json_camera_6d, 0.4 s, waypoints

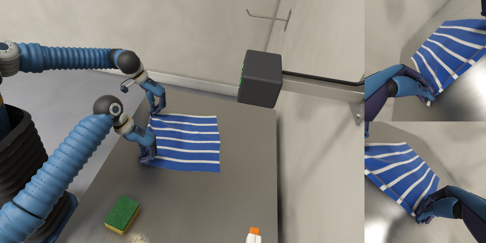R -139 122 935, -10 74 67, 99 12 2, 0, tips 14 35 144, 23 47 142, 6 44 142, -10 42 138. L -123 -44 1119, -9 74 67, -99 -11 -2, 0, tips 15 -31 144, 23 -45 142, 6 -44 142, -10 -42 138. Camera 747, 5 -74 -67
{"right": {"position": [-0.139, 0.122, 0.935], "rotation": [0.065, -0.667, 0.743, 0.993, 0.116, 0.017], "gripper": 0.000, "thumb": [0.014, 0.035, 0.144], "index": [0.023, 0.047, 0.142], "middle": [0.006, 0.044, 0.142], "ring": [-0.010, 0.042, 0.138]}, "left": {"position": [-0.123, -0.044, 1.119], "rotation": [-0.063, 0.668, -0.742, -0.994, -0.112, -0.015], "gripper": 0.000, "thumb": [0.015, -0.031, 0.144], "index": [0.023, -0.045, 0.142], "middle": [0.006, -0.044, 0.142], "ring": [-0.010, -0.042, 0.138]}}

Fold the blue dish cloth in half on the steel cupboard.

{"right": {"position": [-0.162, 0.118, 0.932], "rotation": [0.066, -0.665, 0.744, 0.992, 0.122, 0.021], "gripper": 0.000, "thumb": [0.016, 0.049, 0.143], "index": [0.021, 0.040, 0.139], "middle": [0.005, 0.040, 0.141], "ring": [-0.010, 0.042, 0.138]}, "left": {"position": [-0.145, -0.049, 1.116], "rotation": [-0.064, 0.668, -0.741, -0.993, -0.116, -0.019], "gripper": 0.000, "thumb": [0.016, -0.046, 0.143], "index": [0.021, -0.038, 0.139], "middle": [0.006, -0.040, 0.140], "ring": [-0.010, -0.041, 0.138]}}
